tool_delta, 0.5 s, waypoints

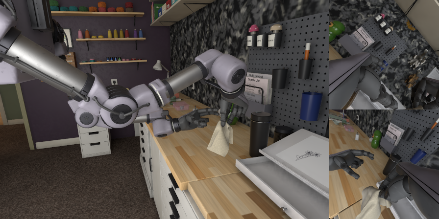R 205 231 667, -16 98 14, 67 0 74, 0, tips 15 37 125, 21 50 126, 5 49 125, -12 41 59, -27 39 53. L 178 252 785, 73 -10 -67, -64 26 -73, 90, tips 15 6 125, 25 -99 125, 5 -99 125, -11 -40 66, -27 -38 60. Base. Camera 495, -1 26 97, 100 4 0

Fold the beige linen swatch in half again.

R500502498500499501500t501509497i500494498m500498499r500500500l500500501 L500499503501501499500t500500500i500500500m500500500r500500500l500500500
